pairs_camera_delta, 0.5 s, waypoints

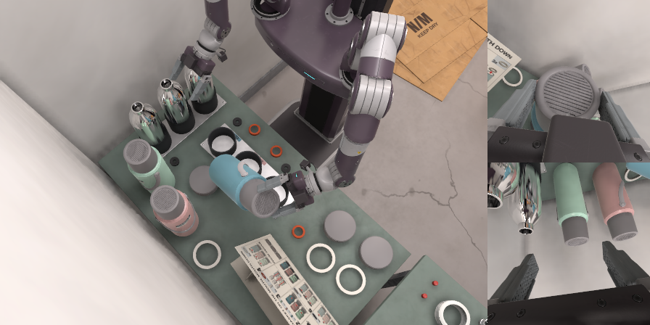R -192 -245 1295, -52 71 47, 68 68 -28, 94. L 74 113 1178, -89 37 25, -45 -77 -46, 93. Base. Camera 1574, -4 -35 -94

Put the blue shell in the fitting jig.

R: position x=+0 y=+0 z=+0 | L: position x=+6 y=+1 z=-3 rotation rx=+2.0 ry=-1.6 rz=+0.7 grip=-10 | base forward=+0 left=+0 turn_left=+0.0
